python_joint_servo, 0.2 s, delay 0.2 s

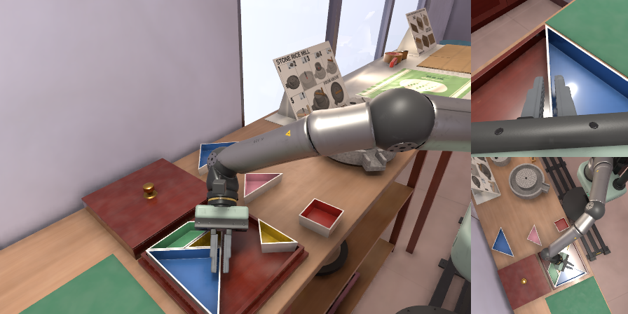R joints -55 74 -42 62 -87 -91 -138, 468 524 50, -52 61 -60, 71 70 10, 13. Torso joints 496. Base. Camera 155 775 554, 60 -60 -52, -73 -69 -5
arm.servo_j([-0.963, 1.290, -0.726, 1.088, -1.518, -1.593, -2.406])
arm.gripper.move(0.013)
torso.move(0.496)
base.move(0.000, 0.000, 0.000)

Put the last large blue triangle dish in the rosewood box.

arm.servo_j([-0.969, 1.258, -0.732, 1.102, -1.530, -1.604, -2.393])
